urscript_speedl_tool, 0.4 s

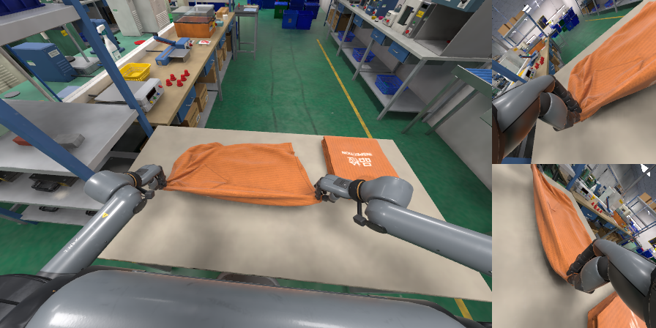R 274 550 275, 0 100 9, -65 -6 76, 0, tips 15 41 122, 24 49 124, 6 51 124, -13 47 121. L -324 551 329, 1 100 9, -8 9 -99, 0, tips 14 -38 122, 23 -47 124, 6 -48 125, -13 -48 121. Base. Head 5 52. Camera 658, 0 79 61, 100 0 0

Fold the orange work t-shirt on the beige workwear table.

speedl(in_tool([0.065, -0.073, 0.078, 0.10, 0.08, 0.00]), a=5) # right
rq_move(255) # right
set_thumb([0.000, 0.000, 0.000]) # right
set_index([0.000, 0.000, 0.000]) # right
set_middle([0.000, 0.000, 0.000]) # right
set_ring([0.000, 0.000, 0.000]) # right
speedl(in_tool([-0.001, 0.105, 0.076, -0.12, -0.01, 0.00]), a=5) # left
rq_move(255) # left
set_thumb([0.000, 0.000, 0.000]) # left
set_index([0.000, 0.000, 0.000]) # left
set_middle([0.000, 0.000, 0.000]) # left
set_ring([0.000, 0.000, 0.000]) # left
set_base([0.000, 0.000, 0.000])
set_head([0.00, 0.00])
